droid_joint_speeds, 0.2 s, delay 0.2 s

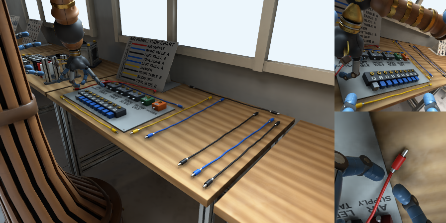R joints -61 20 -6 65 2 -84 34, 336 300 30, 0 0 -100, 85 53 0, 25, tips 0 -25 163, 146 0 157, 0 19 163, -141 0 162. L joints 13 -56 33 98 126 -90 33, 122 298 244, 84 -55 2, -19 -26 95, 195, tips 0 110 179, 110 0 179, 0 -109 179, -109 0 179. Torso joints 622. Camera -220 -1006 505, 63 64 -44, 72 -70 0

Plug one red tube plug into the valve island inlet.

[0.00, 0.00, 0.00, 0.00, 0.00, 0.00, 0.00, 0.91, 0.000, -0.004, -0.009, -0.008, 0.000, 0.010, 0.000, -0.019, -0.013, 0.006, 0.000, 0.007, 0.00, 0.00, 0.00, 0.00, 0.00, 0.00, 0.00, 0.00, 0.000, 0.000, 0.000, 0.000, 0.000, 0.000, 0.000, 0.000, 0.000, 0.000, 0.000, 0.000, 0.000]
